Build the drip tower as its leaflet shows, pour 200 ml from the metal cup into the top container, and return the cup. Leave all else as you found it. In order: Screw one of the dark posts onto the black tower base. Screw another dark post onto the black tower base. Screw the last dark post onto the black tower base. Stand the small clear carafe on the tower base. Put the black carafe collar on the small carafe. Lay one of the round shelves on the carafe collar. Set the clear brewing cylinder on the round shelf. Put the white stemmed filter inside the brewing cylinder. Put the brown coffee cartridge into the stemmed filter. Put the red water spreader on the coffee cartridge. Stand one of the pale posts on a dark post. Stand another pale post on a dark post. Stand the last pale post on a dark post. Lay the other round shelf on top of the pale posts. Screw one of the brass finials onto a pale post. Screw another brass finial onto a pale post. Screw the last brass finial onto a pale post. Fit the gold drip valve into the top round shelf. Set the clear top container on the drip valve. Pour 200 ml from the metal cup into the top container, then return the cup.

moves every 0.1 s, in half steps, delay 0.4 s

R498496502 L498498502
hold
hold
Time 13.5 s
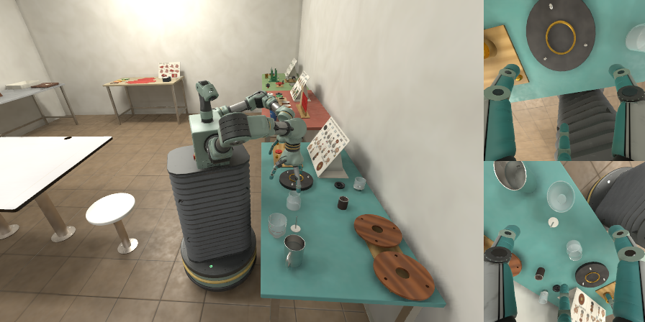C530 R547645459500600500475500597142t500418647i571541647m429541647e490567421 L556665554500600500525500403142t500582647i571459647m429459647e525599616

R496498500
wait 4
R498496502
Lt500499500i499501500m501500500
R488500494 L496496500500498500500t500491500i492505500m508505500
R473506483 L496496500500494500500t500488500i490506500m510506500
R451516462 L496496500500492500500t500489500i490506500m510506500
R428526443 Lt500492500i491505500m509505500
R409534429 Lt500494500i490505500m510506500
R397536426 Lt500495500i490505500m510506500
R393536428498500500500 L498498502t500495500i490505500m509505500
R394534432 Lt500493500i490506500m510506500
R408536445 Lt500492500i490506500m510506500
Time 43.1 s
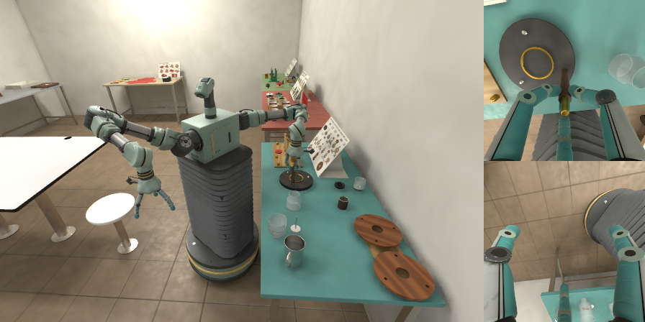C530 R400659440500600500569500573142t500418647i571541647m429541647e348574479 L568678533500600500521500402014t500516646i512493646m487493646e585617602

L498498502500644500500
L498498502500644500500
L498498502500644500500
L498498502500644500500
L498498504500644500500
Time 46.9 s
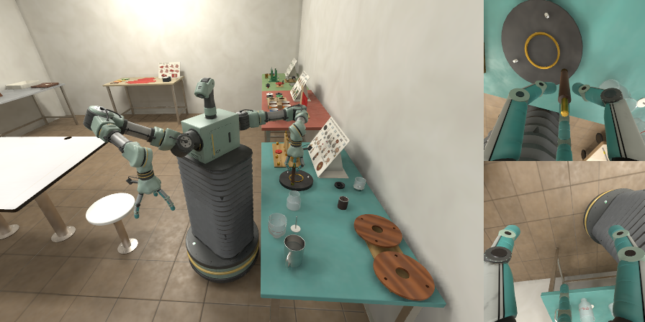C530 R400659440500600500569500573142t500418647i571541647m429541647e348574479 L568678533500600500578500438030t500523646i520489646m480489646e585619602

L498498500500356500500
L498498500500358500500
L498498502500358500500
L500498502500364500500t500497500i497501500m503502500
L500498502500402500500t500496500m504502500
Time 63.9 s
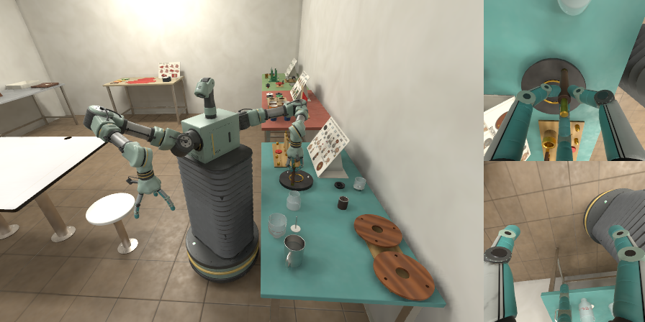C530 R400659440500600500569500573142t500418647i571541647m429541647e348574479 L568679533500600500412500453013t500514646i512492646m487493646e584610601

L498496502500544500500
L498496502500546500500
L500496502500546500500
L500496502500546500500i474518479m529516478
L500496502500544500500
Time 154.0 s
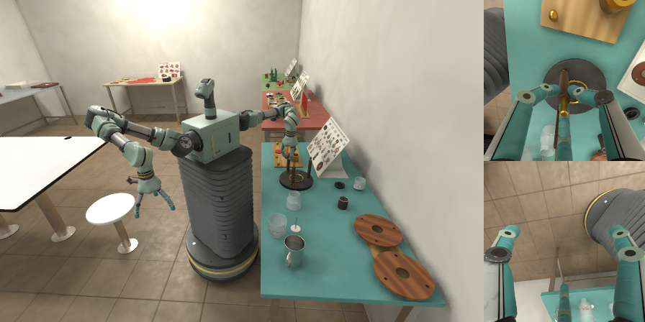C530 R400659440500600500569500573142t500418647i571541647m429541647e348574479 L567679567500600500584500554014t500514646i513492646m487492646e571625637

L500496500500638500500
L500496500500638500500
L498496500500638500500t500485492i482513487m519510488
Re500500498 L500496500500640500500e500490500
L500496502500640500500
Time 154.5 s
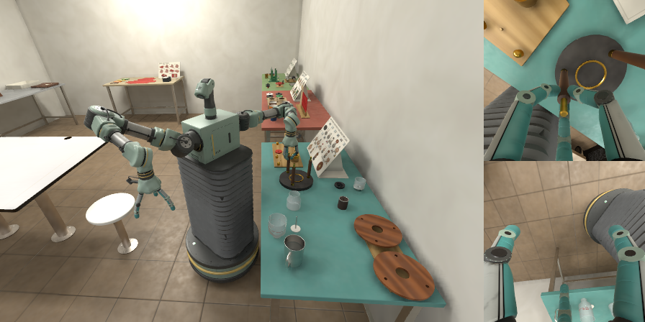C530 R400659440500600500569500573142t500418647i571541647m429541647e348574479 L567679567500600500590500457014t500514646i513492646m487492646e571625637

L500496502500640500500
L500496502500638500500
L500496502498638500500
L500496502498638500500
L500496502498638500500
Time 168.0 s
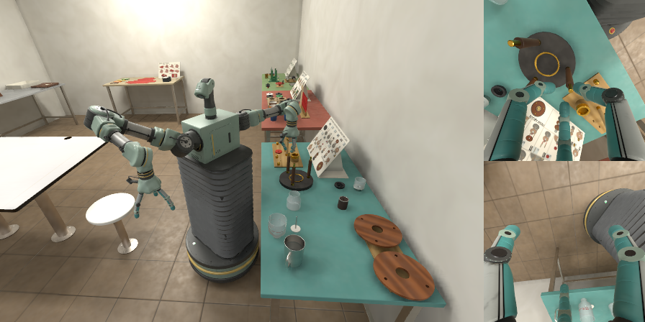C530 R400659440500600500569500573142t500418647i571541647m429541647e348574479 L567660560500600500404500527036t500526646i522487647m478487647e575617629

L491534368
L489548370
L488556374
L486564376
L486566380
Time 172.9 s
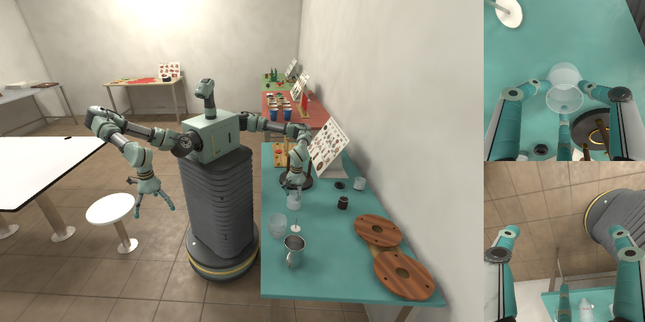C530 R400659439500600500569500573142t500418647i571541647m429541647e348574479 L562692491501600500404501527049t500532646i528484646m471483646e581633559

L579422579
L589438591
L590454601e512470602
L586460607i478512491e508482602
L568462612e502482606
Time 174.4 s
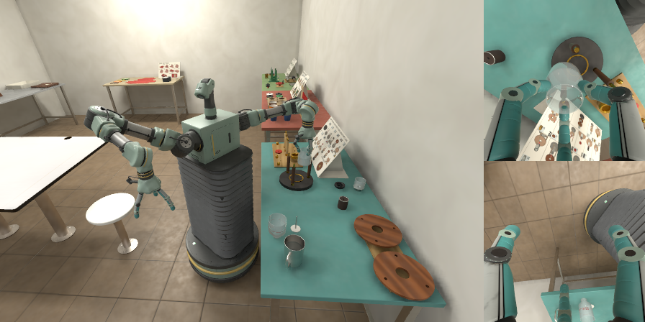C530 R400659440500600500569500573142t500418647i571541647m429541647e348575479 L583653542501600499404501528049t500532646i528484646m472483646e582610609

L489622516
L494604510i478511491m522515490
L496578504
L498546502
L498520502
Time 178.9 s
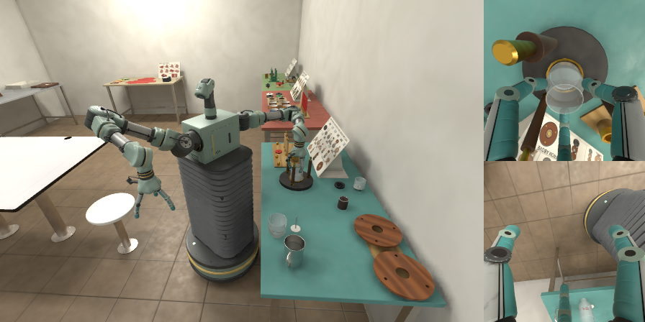C530 R400659440500600500569500573142t500418647i571541647m429541647e348575479 L578688550501600500404501527063t500540646i534481646m465480646e580626621

hold
L498498500
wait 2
L498482500
L498464500
L498440500500498500500
L500424500
L510404494500494500500
L519392483500490500500t500505500i504498500m496498500
L537398469500488500500
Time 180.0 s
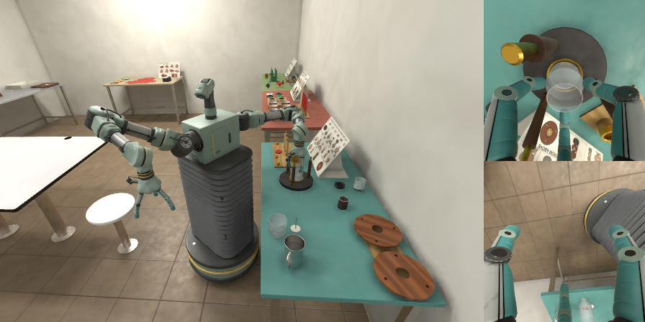C530 R400659440500600500569500573142t500418647i571541647m429541647e348575479 L577686550501600500404501528066t500541646i536480646m464480646e580625620

L550420456500488500500
L572452443502488500500
L590480433500486500500
L604508430500486500500
L610530434500486500500
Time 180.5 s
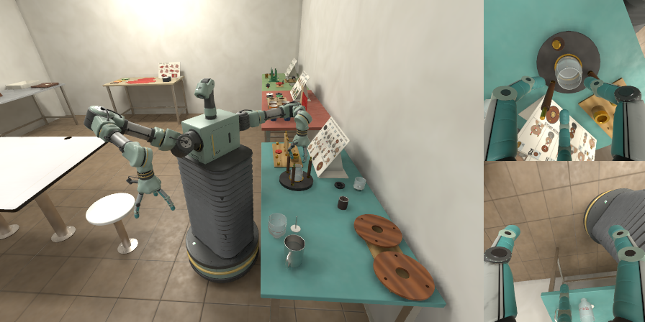C530 R400659440500600500569500573142t500418647i571541647m429541647e348575479 L580667548501600499403501523072t500544646i538478646m462478646e581617617

L612552446500486498500
L611566458500484498500
L609580474500484498500
L608588488498486498500
L604594500498486498500
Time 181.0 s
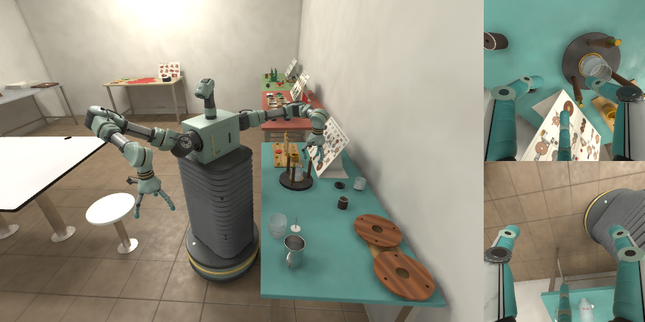C530 R400659440500600500569500573142t500418647i571541647m429541647e348575479 L596663536500600500401500514075t500546646i539478646m461478646e584614602

L600596508498486498500
L593598515500486498500
L585596517500486498500
L565584516500488496500
L542566513
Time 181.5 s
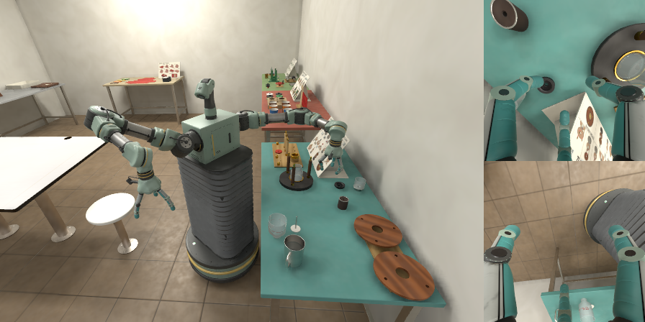C530 R400659440500600500569500573142t500418647i571541647m429541647e348575479 L622680528499600500400499503075t500546646i539478646m461478646e586621589

L522540509500496496500
L508518506500498498500
L502504504
hold
hold
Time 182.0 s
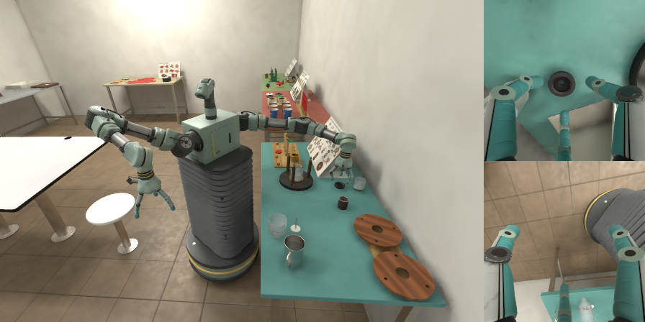C530 R401659440500600500569500573142t500418647i571541647m429541647e348575480 L638698531499600500400499493075t500546646i539478646m461478646e585631577

hold
L498510502
L498522502
L498532502
L498532502
L498530502
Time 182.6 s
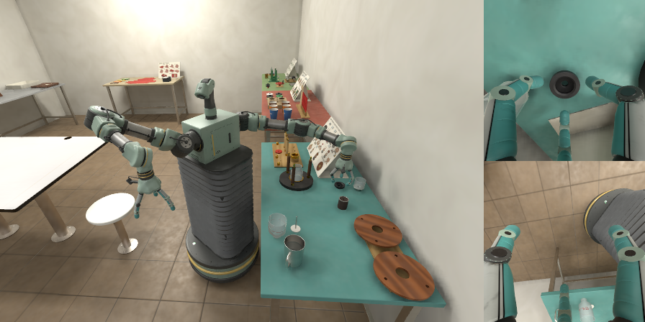C530 R400659440500600500569500573142t500418647i571541647m429541647e348575480 L639701531500600500400500492075t500546646i539478646m461478646e585633575

L498524500
L498514500
hold
hold
hold
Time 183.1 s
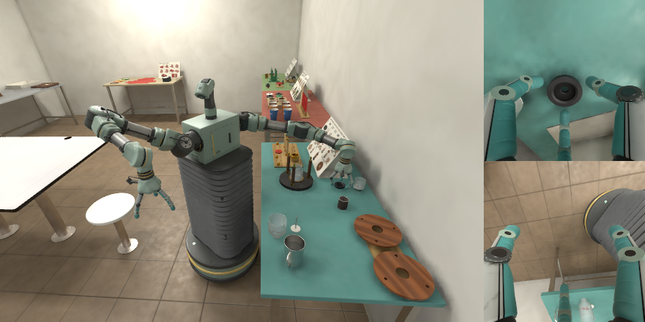C530 R400659440500600500569500573142t500418647i571541647m429541647e348575480 L639707531500600500400500492075t500546646i539478646m461478646e584636574

Lt500492500i493504500m507504500
Lt500488500i490506500m510505500
Li490506500m510505500
Lt500498500i496502500m504502500
Lt500492498i489506497m511506497
Lt500486496i481510493m519511493
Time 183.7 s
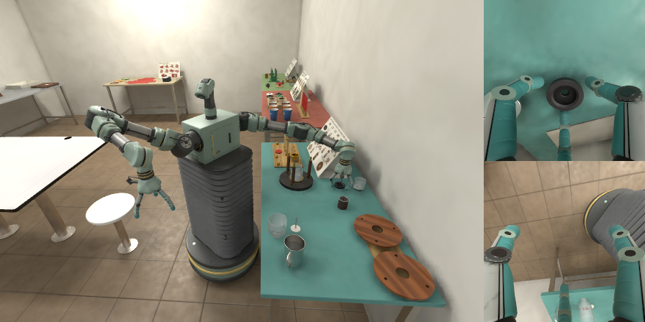C530 R400659440500600500569500573142t500418647i571541647m429541647e348575480 L639709531500600500400500492069t500542646i537479646m463479646e584637573

Lt500482494i478512491m522513491
hold
Lt500484495
Li480512492
hold
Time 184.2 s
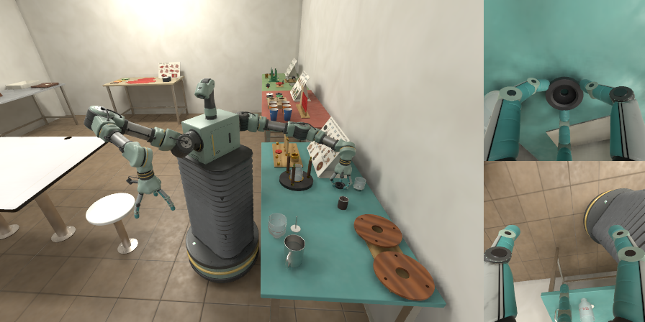C530 R400659440500600500569500573142t500418647i571541647m429541647e348575480 L639709531500600500400500492053t500535646i530483646m470483646e584637573

hold
L496480502
L490460502
L474434501
L452418502
L430406502e511458574
L416404503
L406404501
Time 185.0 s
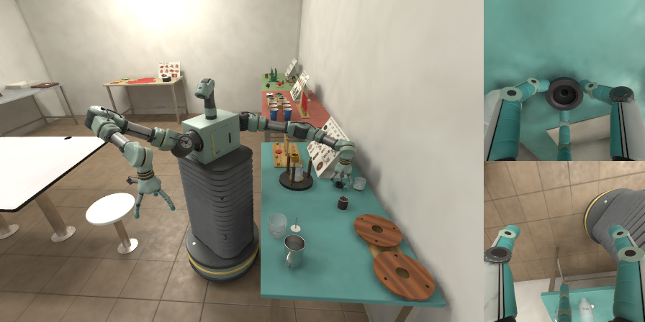C530 R400659440500600500569500573142t500418647i571541647m429541647e348575480 L639707531500600500400500492053t500534646i529483646m470483646e584636574

L402406501
L398408504
L396412506
L392418508
L390426512
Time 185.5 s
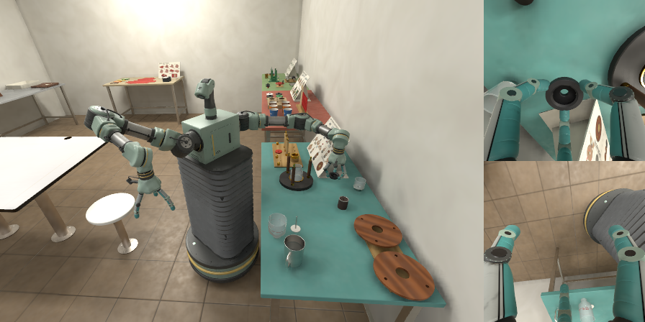C530 R400659440500600500569500573142t500418647i571541647m429541647e348575480 L626689531501600500400501492053t500534646i529483646m470483646e586627590

L389440520
L389458532
L398484548i481513492
L408508561
L423534573
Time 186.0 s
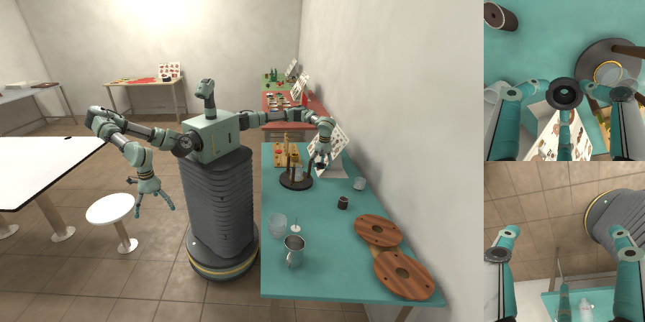C530 R400659440500600500569500573142t500418647i571541647m429541647e348575479 L604671532501600500400501492053t500534646i529483646m470483646e585619600

L437550576
L456554564
L474548543
L487530522
L494514508
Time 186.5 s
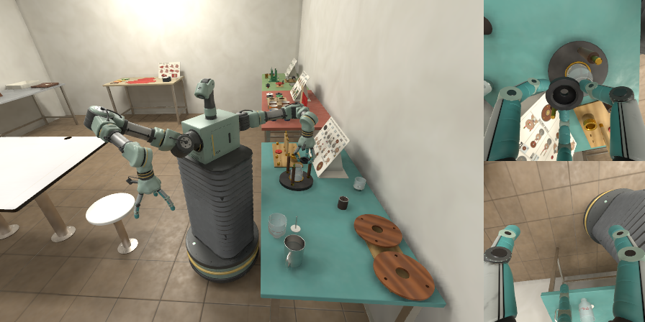C530 R400659440500600500569500573142t500418647i571541647m429541647e348575479 L585668540501600500400501492053t500534646i530484646m470483646e583619611

hold
hold
hold
L500498502502500504500
L502500502504500510500
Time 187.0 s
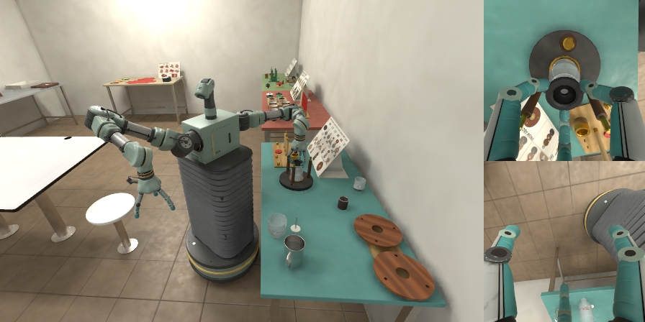C530 R400659440500600500569500573142t500418647i571541647m429541647e348575479 L577678550500600500400500492052t500534646i530484646m470483646e580623620

L502504500507500516500
L504506500511500524500
L502508500511500524500
L502506500509500520500
L500506500506500514500
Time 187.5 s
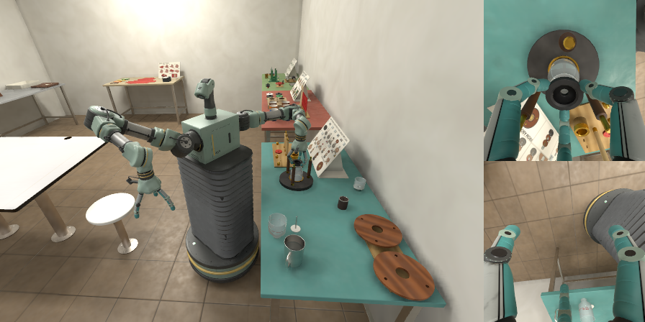C530 R400659440500600500569500573142t500418647i571541647m429541647e348575479 L578678550497600502400497492052t500534646i530484646m470483646e580623620

L498508500
L500508500
L502506500
L506504500
L508500498
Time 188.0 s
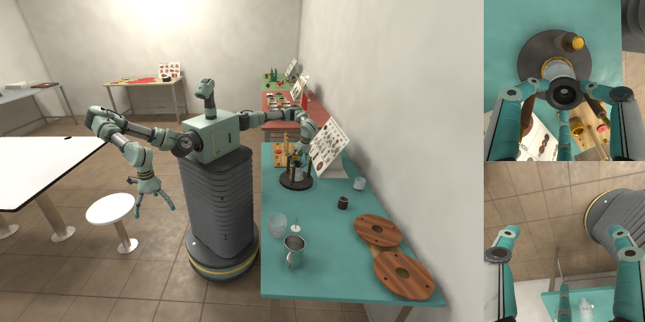C530 R400659440500600500569500573142t500418647i571541647m429541647e348575479 L578680550483598508402483492052t500534646i530484646m470483646e581624616

L508500498498500496500
L506498498496500494500
L500498500494500488500
L496498504491500480500
L492498504489500476500
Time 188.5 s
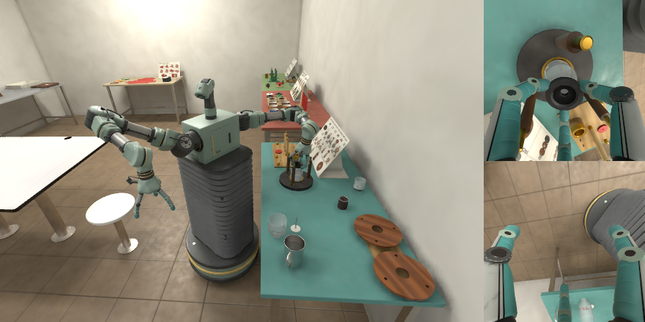C530 R400659440500600500569500573142t500418647i571541647m429541647e348575479 L579681550482598508402483492052t500534646i530484646m470483646e582624615

L492498504489500476500
L492500504491500482500
L492500506494500490500
L492502504
L492504504
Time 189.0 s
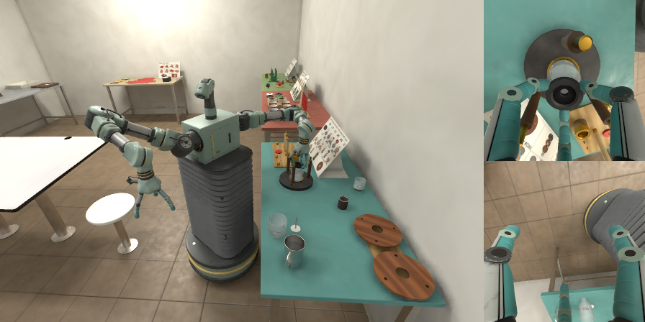C530 R400659440500600500569500573142t500418647i571541647m429541647e348575479 L579682549493600503400494492052t500534646i530484646m470483646e581624617

L494506504
L496506504
L498506502
hold
hold
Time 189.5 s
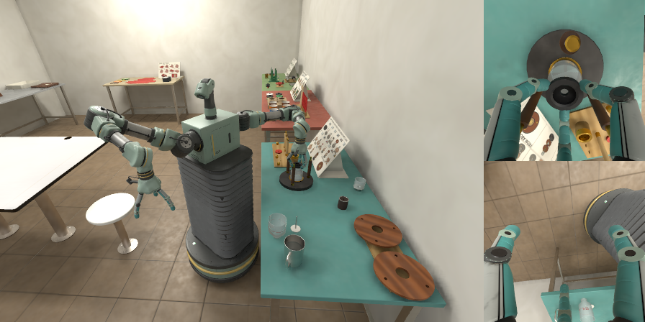C530 R400659440500600500569500573142t500418647i571541647m429541647e348575479 L578682550500600500400499493052t500534646i530484646m470483646e580625620

hold
Lt500492498i490506497m510507497
Lt500501500i499500500m501500500
Lt500502500i501499500m499499500
Lt500503500i502499500m498499500
Lt500503500i503498500m497498500
Lt500506500i506496500m495497500
Lm495497500
hold
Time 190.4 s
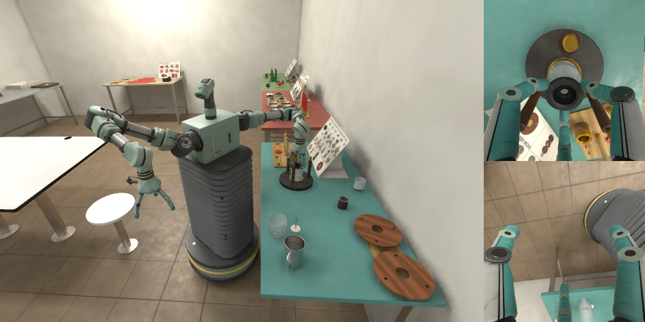C530 R400659440500600500569500573142t500418647i571541647m429541647e348575479 L577683550499600500400499492055t500536646i531483646m469483646e580625621

Lt500502501
Li501499501m499499501
hold
hold
L498482502
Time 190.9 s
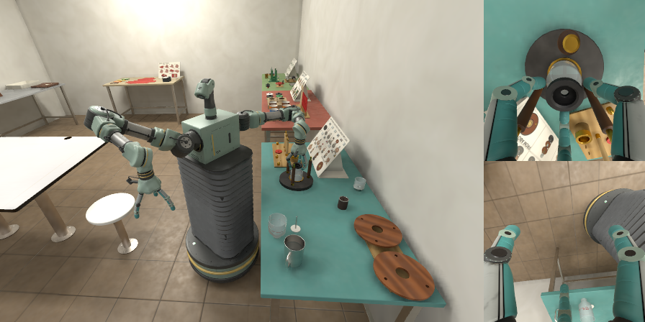C530 R400659440500600500569500573142t500418647i571541647m429541647e348575479 L577684550499600500400499493069t500542646i537479646m463479646e580626620

L498466502500498500500
L498450502500490500500
L496442502500480500500
L494436502500468500500
L492430502500462500500t500504500i503498500m496498500
L496424504500458500500t500512500i510494500m489494500
L500424504500456500500t500516500i514492500m486492500
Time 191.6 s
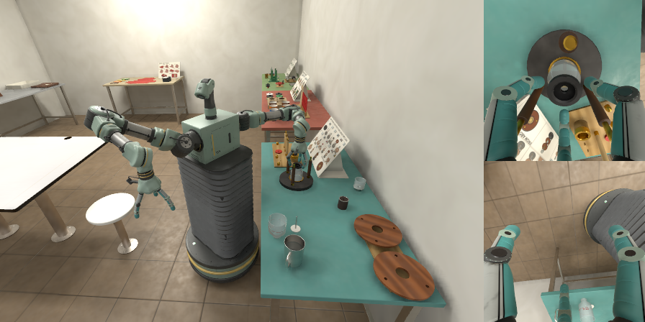C530 R400659440500600500569500573142t500418647i571541647m429541647e348575479 L577680550499600500400499491071t500543647i538478647m463478647e580624621

L510426502500456500500
L520432499500458500500
L534442497500460500500
L544456496500462500500
L552474496502462500500
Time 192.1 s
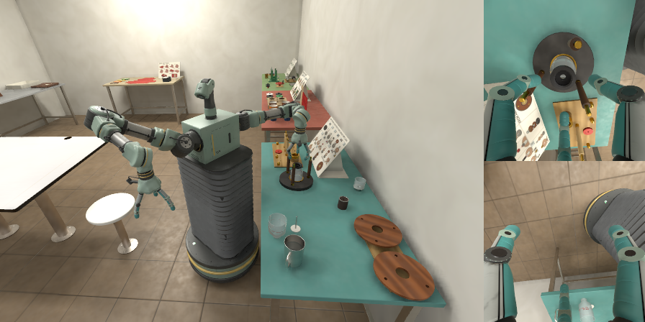C530 R400659440500600500569500573142t500418647i571541647m429541647e348575479 L577665551500600499406499465090t500553647i545474647m454474647e580619620

L554492496502464500500
L550510498500464500500
L544526498500466498500
L530532499500470498500
L518530499500478498500
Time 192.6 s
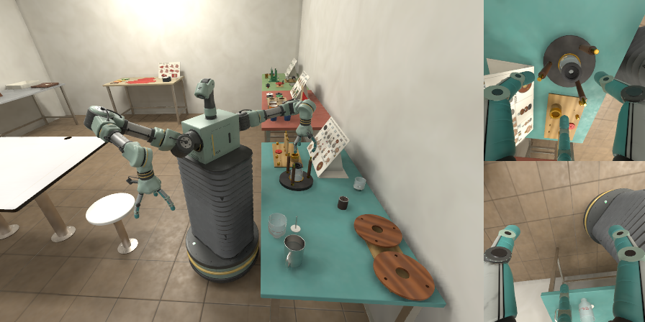C530 R400659440500600500569500573142t500418647i571541647m429541647e348575479 L584654550500600499420499440103t500560647i552470647m448470647e580614618

L508518500500486500500
hold
hold
hold
B501499500
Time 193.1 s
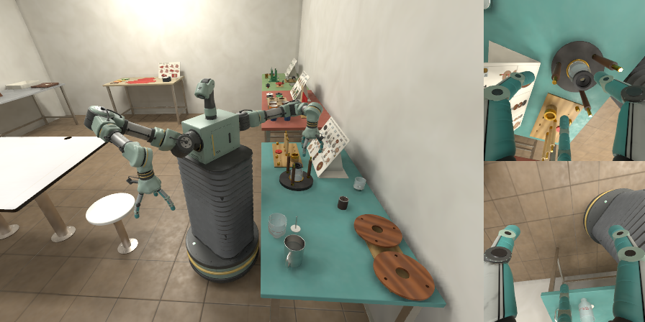C530 R400659440500600500569500573142t500418647i571541647m429541647e348575479 L592659549500600500437500423103t500560647i552470647m448470647e581617616

B505495498
B512486496
B521476493
B529466490
B536458487
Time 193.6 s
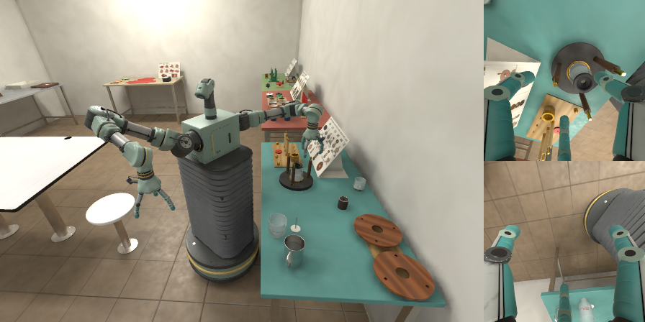C530 R400659440500600500569500573142t500418647i571541647m429541647e348575479 L593660549500600500439500421103t500560647i552470647m448470647e581617616

B541452486
B543450485
B544449484
B542451485
B539455486
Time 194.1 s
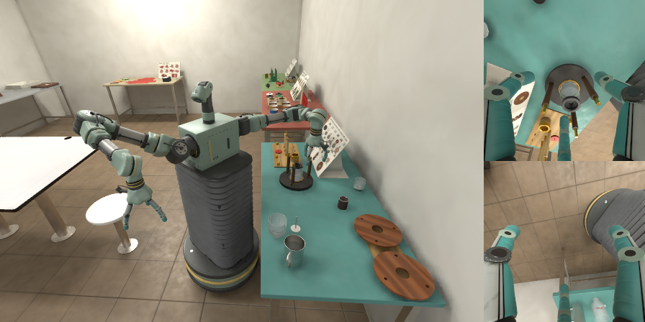C530 R396659421500600500571500570142t500418647i571541647m429541647e345575464 L591660524500600500436500423103t500560647i552470647m448470647e582617595

B533462488
B526470491
B518479494
B509490497
B506494498
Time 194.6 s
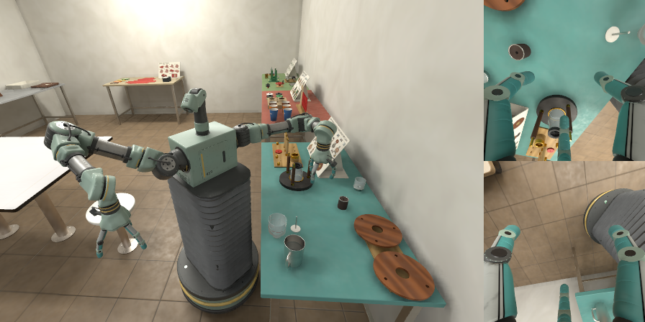C530 R387659391500600500575500566142t500418647i571541647m429541647e339575438 L588660483500600500432500426103t500560647i552470647m448470647e582617556

B511490497
B521480493
B531471490
B539463488
B544458486
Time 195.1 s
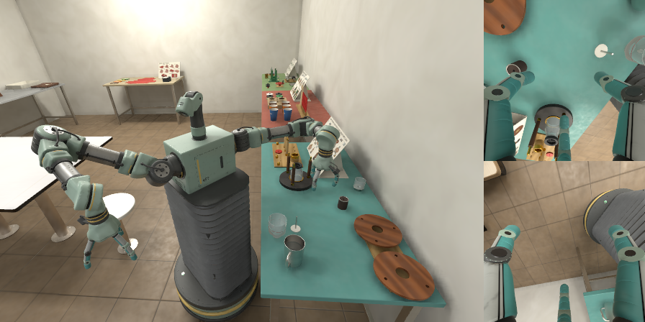C530 R384659383500600500576500565142t500418647i571541647m429541647e336574428 L586660472500600500431499427103t500560647i552470647m448470647e581617540

B547455485
B548454485
B547456485
B543459486
B537464488
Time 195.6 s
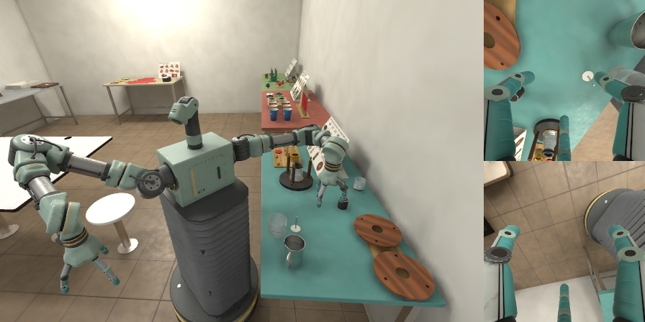C530 R378659359500600500578500562142t500418647i571541647m429541647e332575408 L584660440500600500428500430103t500560647i552470647m448470647e582617512

B530471491
B521481493
L502498510498500500500 B511490496
hold
hold
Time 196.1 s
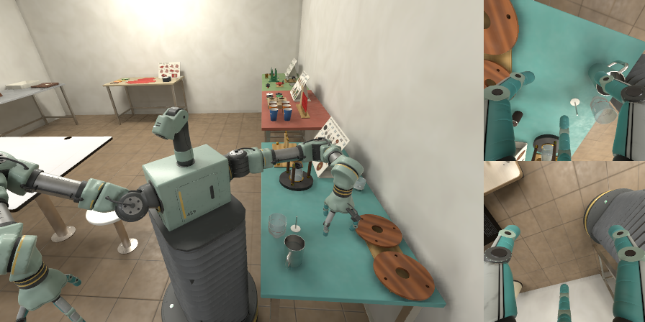C530 R370659332500600500581500558142t500418647i571541647m429541647e326575384 L579660403500600500425500434103t500560647i552470647m448470647e581617475

hold
hold
hold
L498498498
hold
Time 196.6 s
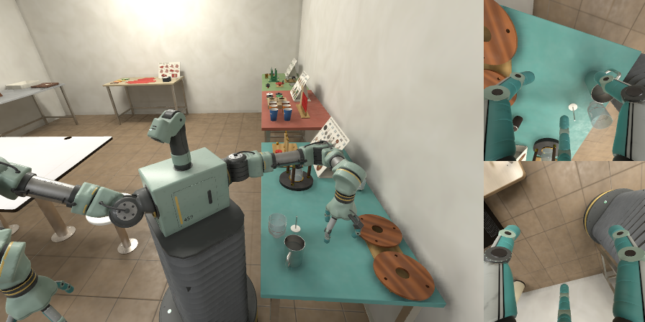C530 R368659329500600500582500557142t500418647i571541647m429541647e325574378 L578660398500600500424499435103t500560647i552470647m448470647e580617466

hold
hold
hold
hold
L506500500500494500500
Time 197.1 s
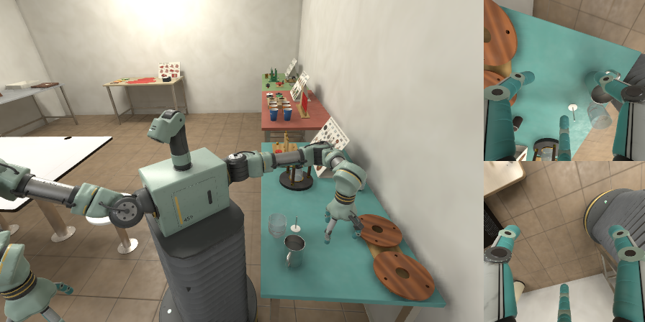C530 R368659328500600500582500557142t500418647i571541647m429541647e325575377 L578660397500600500424500435103t500560647i552470647m448470647e580617466

L514504502500486500500
L526508501500474500500
L536512499500464500500
L544514496500458500500
L548516496500454500500
